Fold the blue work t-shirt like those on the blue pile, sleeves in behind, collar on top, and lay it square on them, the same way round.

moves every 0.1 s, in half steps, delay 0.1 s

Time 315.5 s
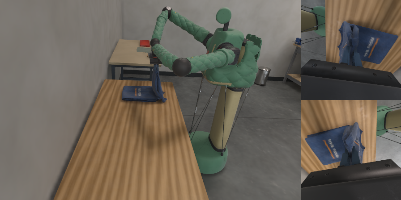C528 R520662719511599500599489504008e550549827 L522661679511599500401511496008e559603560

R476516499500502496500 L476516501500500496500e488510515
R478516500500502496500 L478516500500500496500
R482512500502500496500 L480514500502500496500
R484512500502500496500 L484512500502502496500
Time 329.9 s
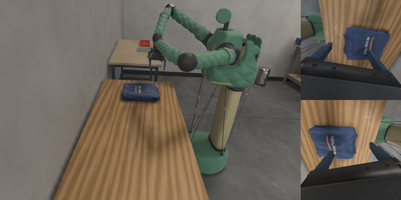C528 R522650724500600500595500530110e558541833 L524650672500600500401500510110e565592553

hold
hold
hold
hold
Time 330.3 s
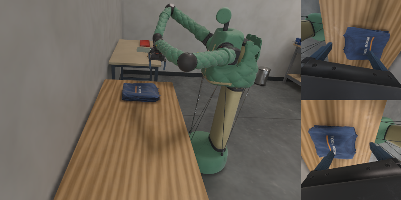C528 R522650724500600500595500530110e558541833 L524650672500600500401500510110e565592553

hold
hold
hold
hold
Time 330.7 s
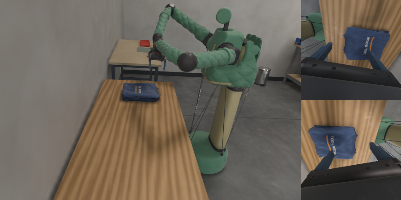C528 R522650724500600500595500530110e558541833 L524650672500600500401500510110e565592553

done
